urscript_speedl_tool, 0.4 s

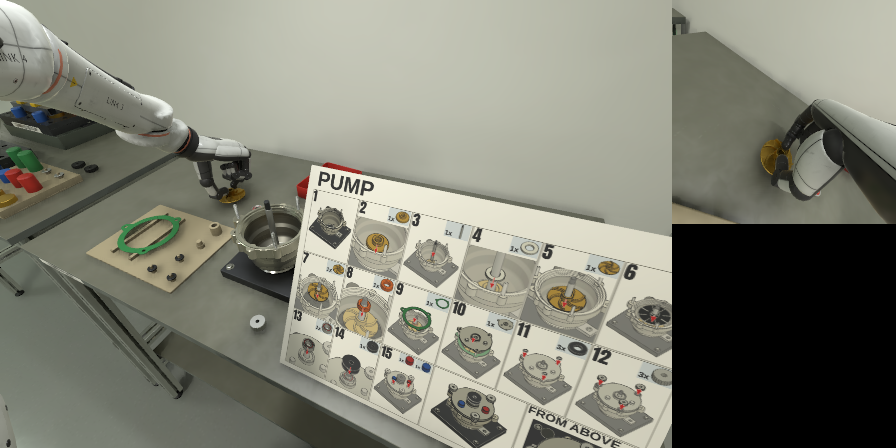R -297 438 693, 4 100 6, 51 -7 86, 4, tips 24 47 155, 26 82 158, 9 64 89, -15 61 79, -31 60 72. Camera 1321, -3 63 78, 100 5 0

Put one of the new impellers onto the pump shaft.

speedl(in_tool([0.001, 0.001, -0.005, 0.00, 0.00, 0.00]), a=5)
rq_move(255)
set_thumb([0.002, 0.006, -0.002])
set_index([0.002, -0.008, -0.004])
set_middle([0.000, 0.000, 0.000])
set_ring([0.000, 0.000, 0.003])
set_little([0.001, -0.001, 0.003])
